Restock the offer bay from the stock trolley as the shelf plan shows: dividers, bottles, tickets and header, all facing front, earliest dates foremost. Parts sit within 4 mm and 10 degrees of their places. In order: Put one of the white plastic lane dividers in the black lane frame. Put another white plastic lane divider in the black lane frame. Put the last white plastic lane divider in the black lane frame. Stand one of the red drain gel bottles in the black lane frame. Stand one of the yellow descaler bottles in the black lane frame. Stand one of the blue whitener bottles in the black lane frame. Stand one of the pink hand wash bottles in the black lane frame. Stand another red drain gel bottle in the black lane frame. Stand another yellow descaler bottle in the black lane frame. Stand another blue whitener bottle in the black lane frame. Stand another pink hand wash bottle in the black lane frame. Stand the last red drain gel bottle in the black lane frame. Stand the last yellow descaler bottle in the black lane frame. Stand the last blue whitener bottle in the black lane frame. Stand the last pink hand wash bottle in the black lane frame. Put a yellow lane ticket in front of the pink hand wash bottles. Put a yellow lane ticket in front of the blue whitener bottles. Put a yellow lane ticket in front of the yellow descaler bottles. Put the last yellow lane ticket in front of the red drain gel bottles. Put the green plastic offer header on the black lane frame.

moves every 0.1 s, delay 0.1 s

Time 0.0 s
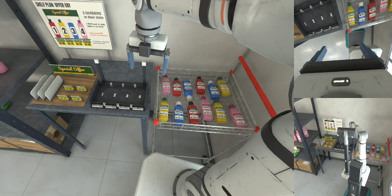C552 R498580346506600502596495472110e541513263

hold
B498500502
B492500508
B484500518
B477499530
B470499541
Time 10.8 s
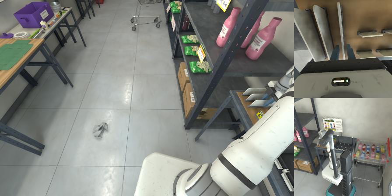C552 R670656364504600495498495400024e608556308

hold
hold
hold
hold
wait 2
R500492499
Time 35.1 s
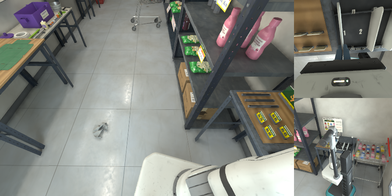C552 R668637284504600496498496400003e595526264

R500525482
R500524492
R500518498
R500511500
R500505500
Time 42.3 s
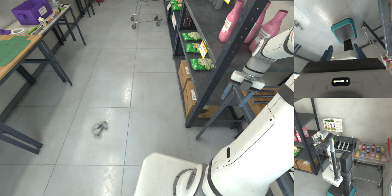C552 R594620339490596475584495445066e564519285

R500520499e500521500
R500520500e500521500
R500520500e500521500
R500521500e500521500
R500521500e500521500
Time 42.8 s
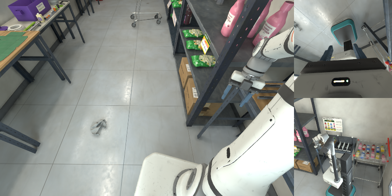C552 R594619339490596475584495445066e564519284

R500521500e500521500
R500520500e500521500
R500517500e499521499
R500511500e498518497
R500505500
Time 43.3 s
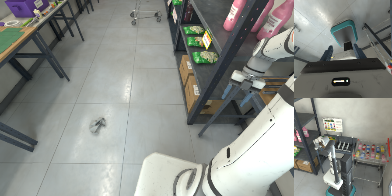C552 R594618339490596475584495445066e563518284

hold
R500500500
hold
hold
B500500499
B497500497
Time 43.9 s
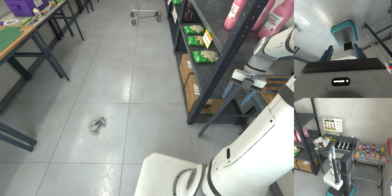C552 R594617339490596475584495445066e563518284

B492500491
B486500484
B481500474
B476500466
R501500499 B470500459
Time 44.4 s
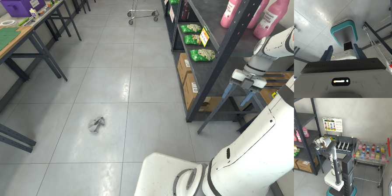C552 R594618339490596475584495445066e563518284

B465501452
B460500447
B456500438
B452501430
B448502421
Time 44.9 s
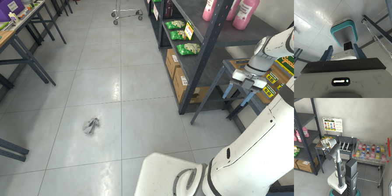C552 R594618339490596475584495445066e563518283

R500500499 B445503414
B442503407
R500500500500501500500 B440504402
R500500500 B439505397
B437507391
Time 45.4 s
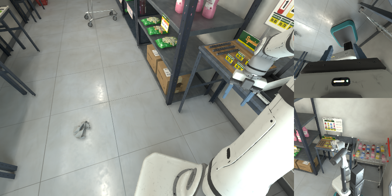C552 R594618339490596475583495445066e563518284

R500500499 B435508388
B434509389
B433509389
B435509390
B436510391
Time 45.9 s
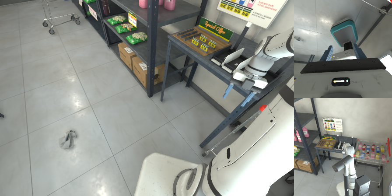C552 R594618339490596475583495445066e563518284

B435512394
B437510404
B441509413
R501501502 B443511416
B446511423
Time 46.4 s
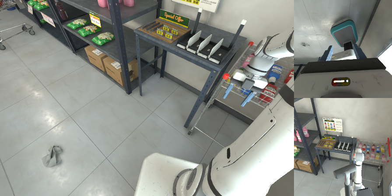C552 R594618339490596475583495445066e563518284

B451508433
R502502502 B453509441
B456509453
B463505464
B469506471
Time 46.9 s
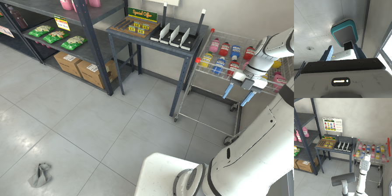C552 R594618339489596475583495445066e563518284

R498500501500499500500 B474506476
B480506480
B484506485
R499500500 B490506489
B496506493
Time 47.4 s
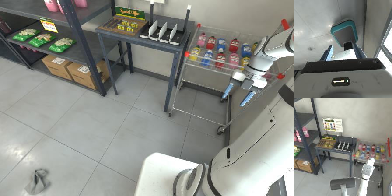C552 R594617339490596475584495445066e563518284

B503506492
B511505484
B521505472
B531504456
R501501501 B539502439
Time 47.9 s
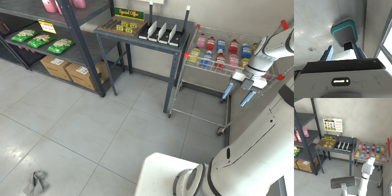C552 R594617339490596475584495445066e563518284

B545501425
R501500499 B549499416
R501500500 B550497412
B549496412
B545494418
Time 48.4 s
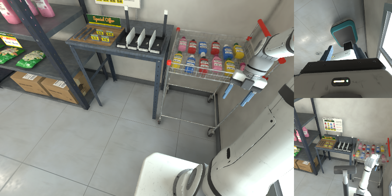C552 R594618339490596475584495445066e562518282

B538493431
B530491449
B520489469
R499499499 B510487492
R498499500
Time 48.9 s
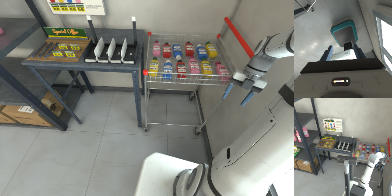C552 R594618339490596475584495445066e563518283

R498499499
hold
hold
hold
hold
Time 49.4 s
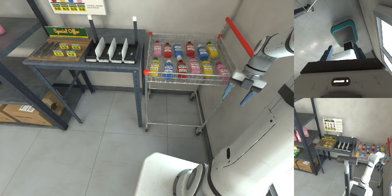C552 R594618339490596475584495445066e563518284

hold
B500500500
B503500501
B511500503
B519500506
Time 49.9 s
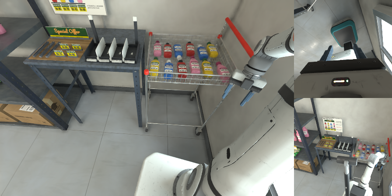C552 R594617339490596475584495445066e563518284

B525500511
B532501516
B538501522
B542502528
B546503532
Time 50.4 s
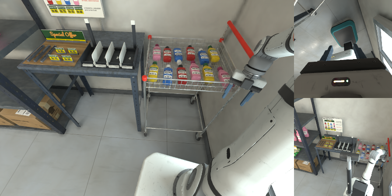C552 R594618339490596475584495445066e563518282

R499500500 B551504534
B553504534
B554505533
B555505531
B555506528
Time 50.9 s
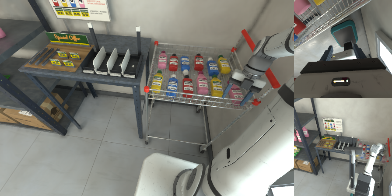C552 R594618339490596475584495445066e563518281

B552506524
B549506520
B545507513
R501500500 B539507507
B533507501
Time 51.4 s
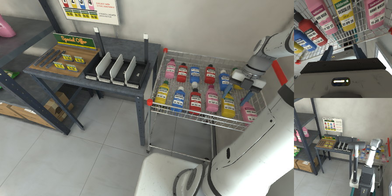C552 R594618339490596475584495445066e563518283

B527508496
B520508493
B513508491
hold
hold
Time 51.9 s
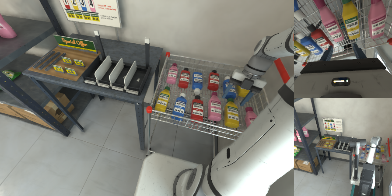C552 R594618339490596475584495445066e563518283

hold
hold
hold
hold
hold
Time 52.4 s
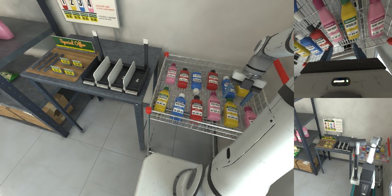C552 R594618339490596475584495445066e563518284

hold
R501500507 B500500500
R502501516500499500500
R504503532499497501500
R506503545499496501500
R507503557498494501500
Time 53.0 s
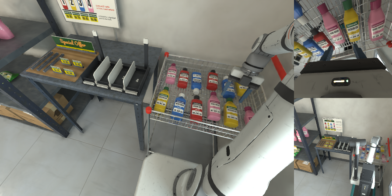C552 R595618351490596474585495448066e567523293

R508503562498493501500
R508504565498492501500
R509505565498492501500
R508505564499492501500
R508507561499492501500
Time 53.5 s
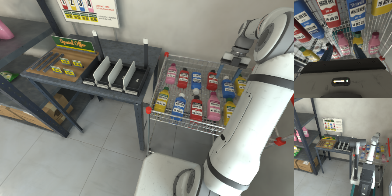C552 R599620380492595469591495460066e574543320

R507509553499494501500
R505513543499496501500
R503517528
R502519514500499500500
R501516505
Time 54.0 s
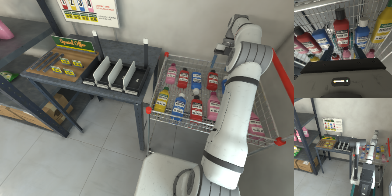C552 R602626402493594466594495467066e578566337

R501512501
hold
hold
R500500500
R500500500
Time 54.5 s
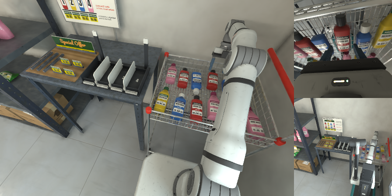C552 R602631403493594466594495467066e578567338

R500501500
R500504500
R500511500
R500521500
R501529500
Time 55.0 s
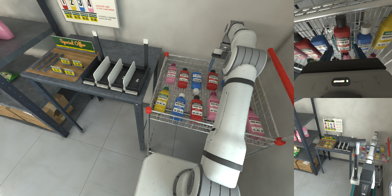C552 R602634403493594466594495467066e579568338

R501530500
R500527500
R500518500
R500511500
R500505500
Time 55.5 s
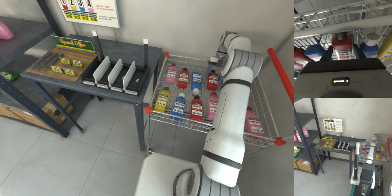C552 R603647403493594466594495467066e579572340

hold
hold
R500499500500499500482
hold
hold
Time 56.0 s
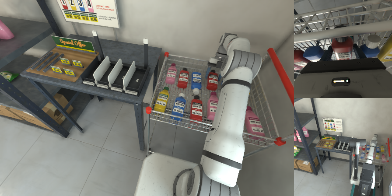C552 R602648403493594466595495468061e579572340

hold
hold
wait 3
R500493499
R500484499
R499469499
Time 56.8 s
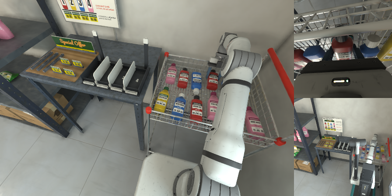C552 R602645403493594466595495468057e579571339

R495459498501500500500
R482453495503500499500
R468453490505500498500
R454459487509500496500
R448468486512500496500
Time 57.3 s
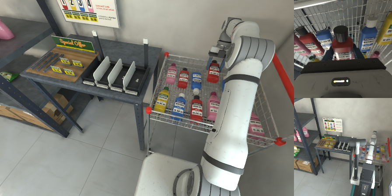C552 R591624400497597474594495468057e570550329

R444473486515499495500
R443474486516499495500
R443474485516499495500
R444474485516499495500
R445475486517499495500
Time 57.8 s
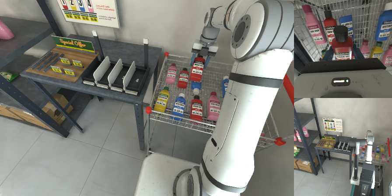C552 R558610391508600506594495468057e552526304

R444474487517499495500
R443474486517499495500
R442474486516499495500
R442474487516500495500
R442474489517500495500
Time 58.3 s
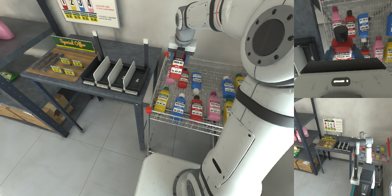C552 R531599385517593533594495467057e541516280

R440477492517499495500
R439479496517499496500
R438484503516499496500
R438489510517499495500
R437493516517499495500
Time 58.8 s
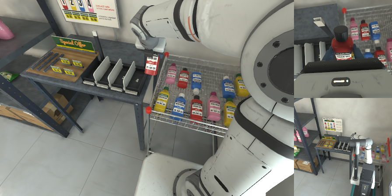C552 R499590385525576560594496467057e534515274

R436495520517499495500
R438496521517499496500
R438496521517499496500
R439495520518499495500
R439495520517499495500
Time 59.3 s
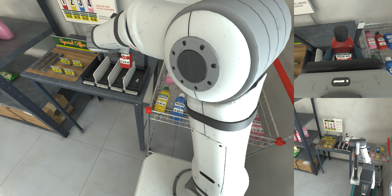C552 R466589395529552580594497467057e515522286

R439497520515499496500
R440498520512499497500
R445499519509500497500
R453500517506500498500
R463501515
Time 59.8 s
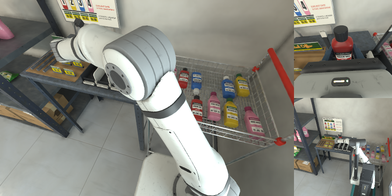C552 R437588405531534589594498467057e494538297

R472502513
R481501510
R489501506
R496499503
R499499501
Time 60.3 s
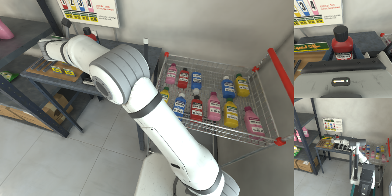C552 R427590409531534589595498468057e486546302

hold
hold
R501505500
R501513501
R501525503
R501532504
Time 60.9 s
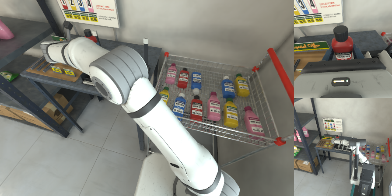C552 R427595410531534589595498468057e485548303

R501533504
R501527503
R501520502
R501514501
R501509500
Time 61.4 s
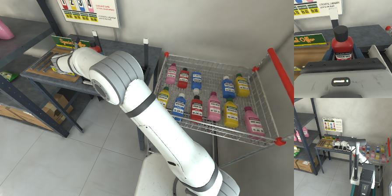C552 R428609412531534589595498468057e483552306

R501506499
R500504499
R500502500500500500514
R500503500
hold
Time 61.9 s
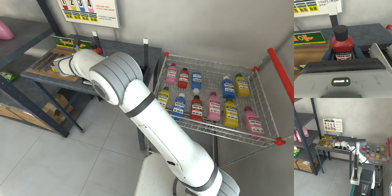C552 R428611412531534589595498468069e483553306

hold
hold
hold
R498497494
R496494487
R494491478
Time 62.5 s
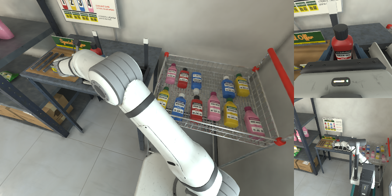C552 R427610410531534589595498468071e483552304

R495489473
R501487467499500501500
R512488463496500502495
R532493467488500504500
R548500473481501507500
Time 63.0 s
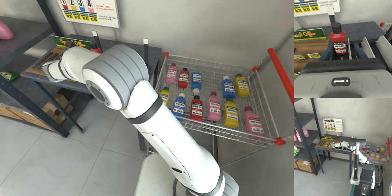C552 R434604392529544585595499468067e490539295

R556504478477501509500
R556505478475501509500
R556504478474501509500
R556504479474501510500
R556503479474500511500
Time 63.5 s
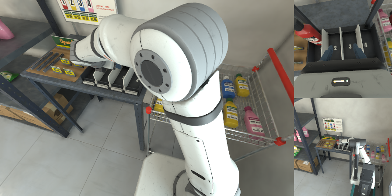C552 R460606381521577561594501467066e514523286

R555503479474500510500
R554502479474499510500
R554503479474499510500
R554505479475499511500
R554508480475499511500
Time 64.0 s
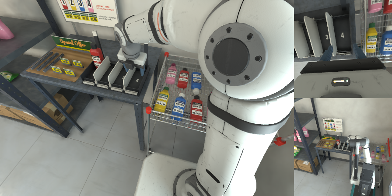C552 R488606370503598521595504468066e532517282

R553512482474498511500
R553517485474498511500
R550523488476498510500
R546528491479498509500
R538531494485498506500
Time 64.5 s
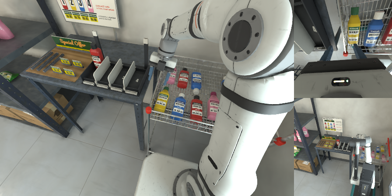C552 R517617363483596476594509468066e540520294

R529531497491499503500
R515528499496500501500
R505524500
R500518501
R499511500
